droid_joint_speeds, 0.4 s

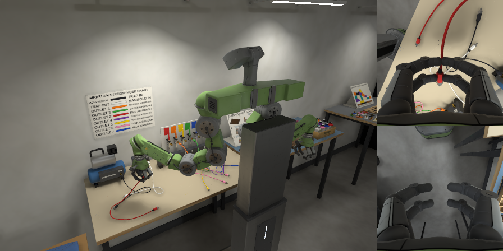R joints 102 -38 79 77 105 165 8, 16 -510 195, 0 0 -100, 100 -8 0, 25, tips 18 -21 131, 18 21 130, -18 21 131, -18 -21 131. L joints 47 -15 63 69 68 -158 -124, 349 489 174, 0 1 -100, 82 58 1, 0, tips 19 8 130, 18 -4 130, -18 -12 129, -18 12 129. Torso joints 843. Base. Camera -761 756 982, 81 -43 -39, -48 -88 -3

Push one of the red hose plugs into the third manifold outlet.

[0.00, 0.00, 0.00, 0.00, 0.00, 0.00, 0.00, 0.80, 0.000, 0.000, 0.000, 0.000, 0.000, 0.000, 0.000, 0.000, 0.000, 0.000, 0.000, 0.000, -0.40, -0.31, 0.76, -0.45, 0.04, -0.05, 0.90, 1.00, 0.000, 0.000, 0.000, 0.000, 0.000, 0.000, 0.000, 0.000, 0.000, 0.000, 0.000, 0.000, 0.000, 0.000, 0.000, 0.000]
